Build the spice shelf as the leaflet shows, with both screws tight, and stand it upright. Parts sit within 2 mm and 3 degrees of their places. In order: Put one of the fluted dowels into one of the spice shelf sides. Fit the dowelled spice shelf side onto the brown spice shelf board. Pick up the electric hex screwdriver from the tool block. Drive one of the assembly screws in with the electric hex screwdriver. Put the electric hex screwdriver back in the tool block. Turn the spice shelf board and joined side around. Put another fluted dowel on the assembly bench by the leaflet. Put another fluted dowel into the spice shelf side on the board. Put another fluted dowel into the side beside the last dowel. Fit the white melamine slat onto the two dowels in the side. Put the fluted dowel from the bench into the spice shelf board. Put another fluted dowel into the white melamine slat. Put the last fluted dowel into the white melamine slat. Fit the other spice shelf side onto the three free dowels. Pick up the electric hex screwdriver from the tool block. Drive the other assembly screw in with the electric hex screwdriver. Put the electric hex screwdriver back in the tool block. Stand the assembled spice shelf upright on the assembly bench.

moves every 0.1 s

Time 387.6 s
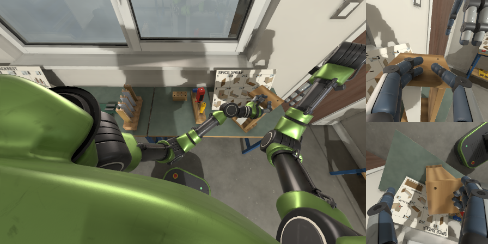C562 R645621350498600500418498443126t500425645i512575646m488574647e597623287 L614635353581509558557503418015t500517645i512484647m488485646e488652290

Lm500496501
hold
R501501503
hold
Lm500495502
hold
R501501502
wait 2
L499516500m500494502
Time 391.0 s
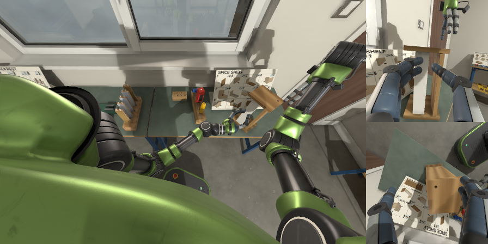C562 R642622351498600500417498444125t500428646i512571647m488570647e594623287 L587649341580476556558501418016t500517645i512484647m488483647e462659273

R440510526500506499500t500511499i500489499m500490499 L442481525
R427513531500507499500t500510499i500490499m500490499 L430476530
R421514534500507499500t500511500i500489500m500488500 L425475531
R419515534500508499500t500512500i500487500m500487500 L424474531
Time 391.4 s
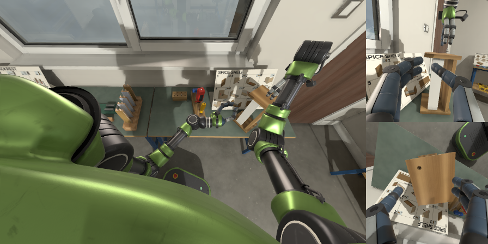C562 R622626361498600500414499450096t500443645i512556646m488556646e583625290 L568643350580476555557501418016t500517645i512484647m488483647e456660268

R419515534500508499500t500512500i500488500m500488500 L427476529
R419515533500508500500t500511500 L439479524
R419515533500508500500t500502500i500497500m500497500 L454484518
R419515533500508500500t500509499i500492500m500492500 L472490511
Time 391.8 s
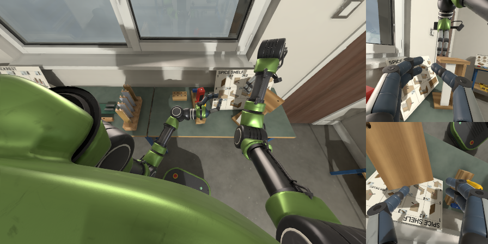C562 R597631372499600500409499458073t500455646i512545646m488545646e569625295 L548636358580476555557501418016t500517645i512484647m488483647e454660265

R420515534500508499500t500499500i500499500m500499500
R422515534501508499500
R426515531501508499500t500497500
R438512525501506500500
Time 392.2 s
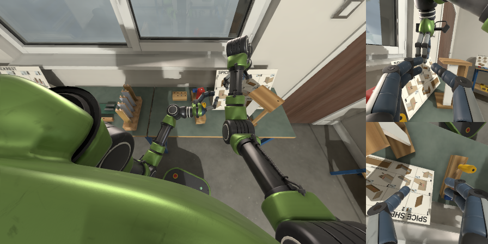C562 R572636383500600500406500466071t500455645i512543646m488543646e556619300 L545635360580476556558501418016t500517645i512484647m488483647e454660265

R454509518500505500500 L500499499
R472505510
hold
hold
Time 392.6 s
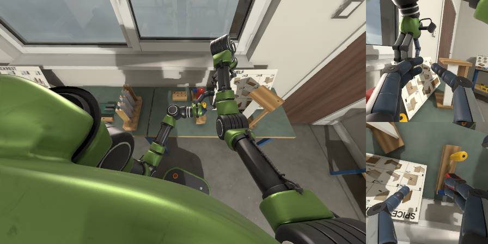C562 R560638388500600500405500470071t500455645i512543646m488544646e550614303 L545635360579476556558501418016t500517645i512484647m488483647e454660265

hold
hold
hold
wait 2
R501499497 L501499498
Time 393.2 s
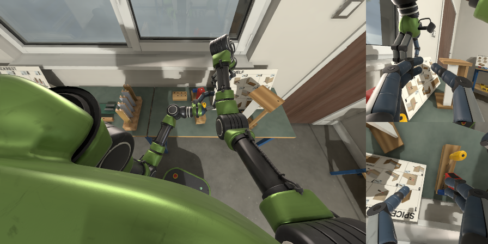C562 R560638388500600500405500470071t500455645i512543646m488544646e549614303 L545635360579476556558501418016t500517645i512484647m488483647e454660265

hold
hold
R500499497
hold
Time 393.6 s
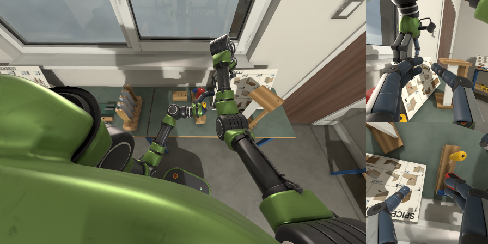C562 R560638388500600500405500470071t500455645i512543646m488544646e549615303 L545635360579476556558501418016t500517645i512484647m488483647e454660265

R500499498
hold
B500501500
B499509500
B498523500
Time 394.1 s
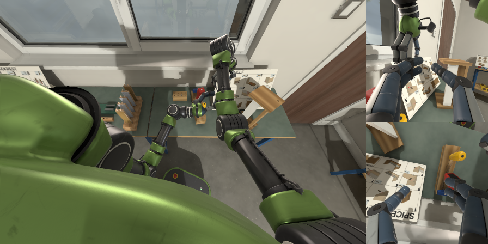C562 R559638388500600500405500470071t500455645i512543646m488544646e548615303 L544635360580476556558501418016t500517645i512484647m488483647e453660265

B497538500
B496547500
B495548500
B496542500
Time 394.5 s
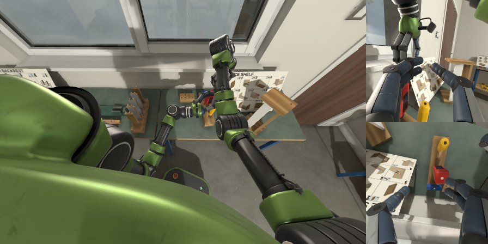C562 R560638388500600500405500470071t500455645i512543646m488544646e550615302 L545635360579476556558501418016t500517645i512484647m488483647e455660264

B498529500
B499513500
hold
hold
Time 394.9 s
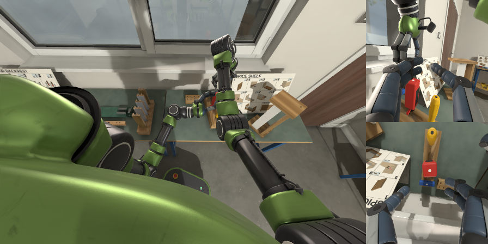C562 R561638387500600500405500470071t500455645i512543646m488544646e551615302 L546635359580476556557501418016t500517645i512484647m488483647e455660264

hold
hold
hold
hold
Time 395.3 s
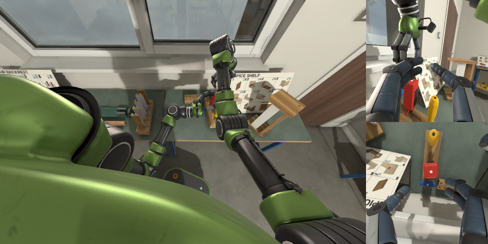C562 R560638388500600500405500470071t500455645i512543646m488544646e549615303 L545635360579476556558501418016t500517645i512484647m488483647e454660265

hold
hold
R501504496 L490499503
R498509493 L475499510
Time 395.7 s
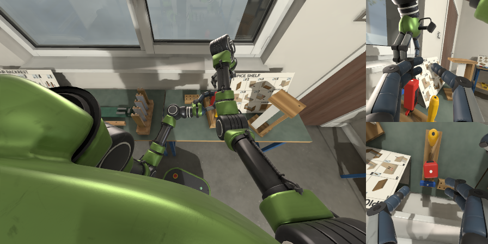C562 R560638388500600500405500470071t500455645i512543646m488544646e549615303 L544635360580476556558501418016t500517645i512484647m488483647e454660265

R496518490 L456499518
R495524488 L444499524
R496526487 L445499523
R497523488 L454499519
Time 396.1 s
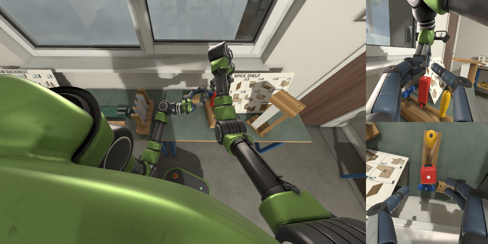C562 R559645385500600500405500470071t500455645i512543646m488544646e549620299 L529635367580476555557501418016t500517645i512484647m488483647e455660266

R498515491501500501500 L471499511
hold
L495499501
hold
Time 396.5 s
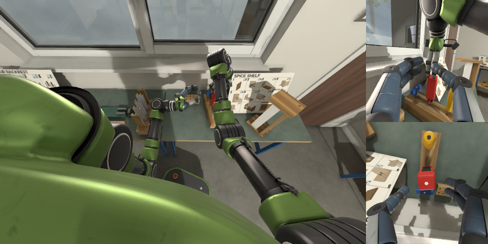C562 R558649383500600501405500470071t500455645i512543646m488544646e549624297 L522635370580476556557501418016t500517645i512484647m488483647e455660268

hold
hold
R502510499500501501500
R503522500499501502500
R503535500
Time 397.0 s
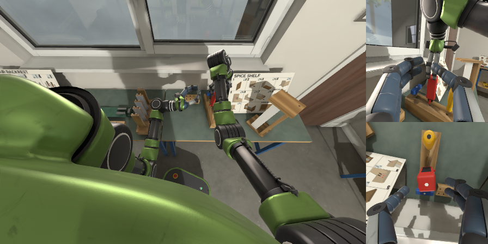C562 R558652383499600500404499471071t500455645i512543646m488544646e549624296 L522635370579476556558501418016t500517645i512484647m488483647e455660268

R502542500
R501547499
R500548498
R499544498501500500500
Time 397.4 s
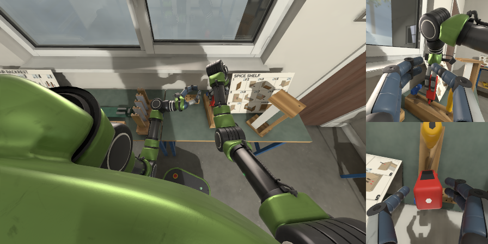C562 R558666383498600499404498471071t500455645i512543646m488544646e550627294 L522635370579476556558501418016t500517645i512484647m488483647e455660268

R499538498
R499526498
hold
R500504499
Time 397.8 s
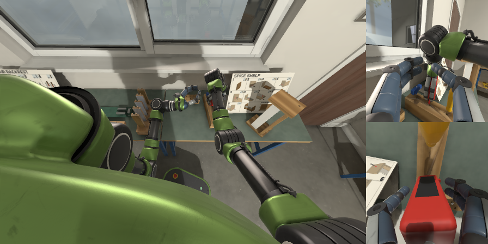C562 R558676383498600500404498471071t500455645i512543646m488544646e550629292 L522635370579476556558501418016t500517645i512484647m488483647e455660268

hold
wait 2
Rt500505500i500495500m500495500
hold
Rt500505500i500495500m500495500
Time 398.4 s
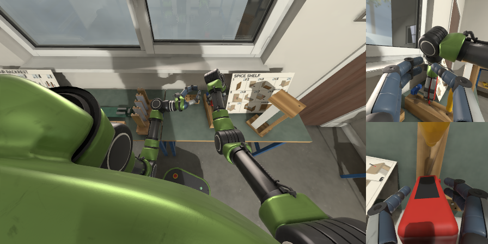C562 R558676383498600500404498471065t500458645i512541646m488541646e550629292 L522635370579476556558501418016t500517645i512484647m488483647e455660268

Rt500505500i500495500m500495500
Rt500505500i500495500m500495500
Rt500505500i500495500m500495500
Rt500505500i500495500m500495500
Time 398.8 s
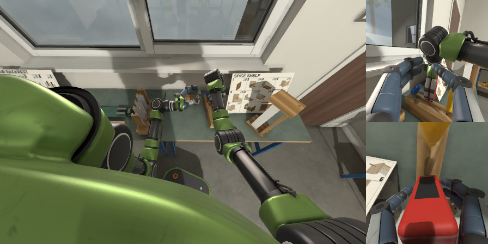C562 R558676383498600500404498471055t500464645i512535646m488536646e550629292 L522635370579476556558501418016t500517645i512484647m488483647e455660268

Rt500505500i500495500m500495500
Rt500505500i500495500m500495500
Rt500505500i500495500m500495500
Rt500505500i500495500m500495500
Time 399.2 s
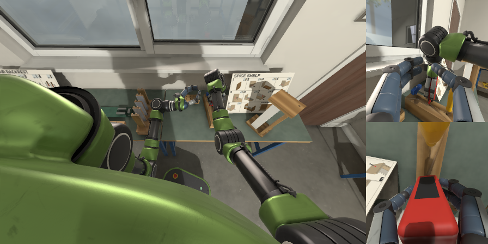C562 R558676383498600500404498471044t500469645i512530646m488530646e550629292 L522635370579476556558501418016t500517645i512484647m488483647e455660268

Rt500505500i500495500m500495500
Rt500505500i500501500m500501500
Rt500506499i500495499m500495499
Rt500521492i500483495m500483495
Rt500533484i500470490m500471490
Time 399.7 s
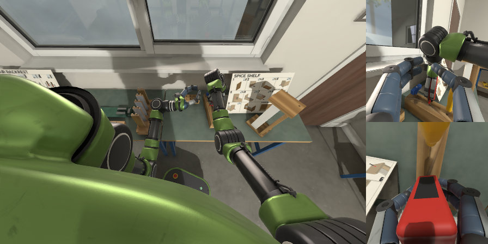C562 R558676383498600500404498471037t500475645i512528646m488528646e550629292 L522635370579476556558501418016t500517645i512484647m488483647e455660268

Rt500537480i500467487m500468487
Ri500467487m500467487
R500492499
R500481499
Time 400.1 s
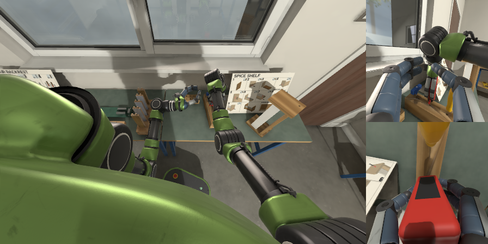C562 R558676383498600500404498471035t500476644i512528646m488528646e550629292 L522635370579476556558501418016t500517645i512484647m488483647e455660268

R500467499
R500456499
R500448499
R501445499
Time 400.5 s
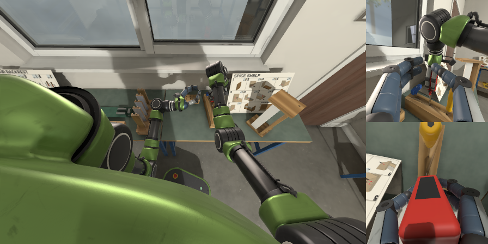C562 R558663383498600500404498471035t500476644i512528646m488528646e550627294 L522635370579476556558501418016t500517645i512484647m488483647e455660268

R500449499500499500500
R498458501499497500500
R492470504499491499500
R484481510498482498500
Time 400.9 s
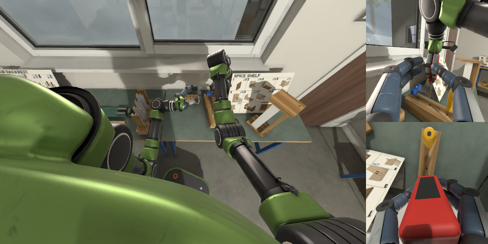C562 R557650384498600499406498466035t500476644i512528646m488528646e549623297 L522635370579476556558501418016t500517645i512484647m488483647e455660268

R471489517498470497500
R457493525497458497500
R446496533499450498500
R441500539500445500500
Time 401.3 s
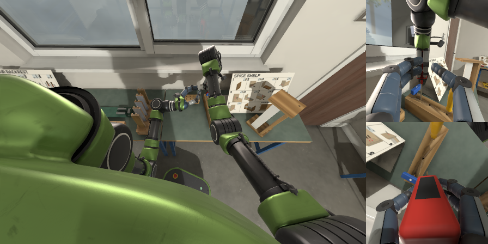C562 R544649393502600496430499429035t500476644i512528646m488528646e544618300 L522635370579476556558501418016t500517645i512484647m488483647e455660268

R442504542502446502500
R449506542503451503500
R460509536503461504500
R473511526503472504500
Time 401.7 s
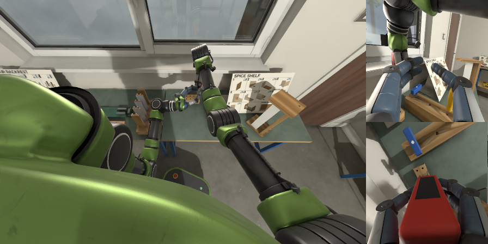C562 R528652406502600498474498403035t500476644i512528646m488528646e540608305 L522635370579476556558501418016t500517645i512484647m488483647e456660267

R484516515503483503500
R492522507
R497522502
hold
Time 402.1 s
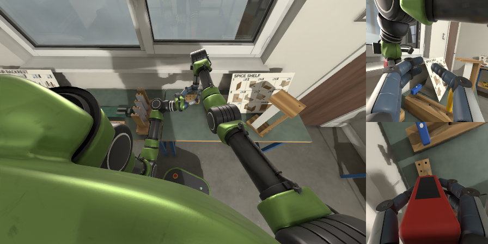C562 R525658409500600500485500401035t500476644i512528646m488528646e539605306 L522635370579476556558501418016t500517645i512484647m488483647e455660267

hold
hold
hold
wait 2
R500504497499500500500
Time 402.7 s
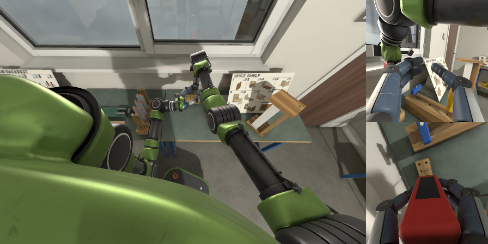C562 R525659409500600500485500401035t500476644i512528646m488528646e539605306 L522635370579476556558501418016t500517645i512484647m488483647e455660267

R500509496498500500500
R500509496t500535483i500466487
hold
hold
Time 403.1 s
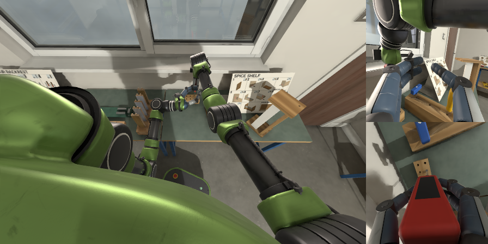C562 R525662409500600498485498401035t500476644i512528646m488528646e539604307 L522635370579476556558501418016t500517645i512484647m488483647e455660267

hold
R501498498
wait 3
R500498499
R500498499501500501500
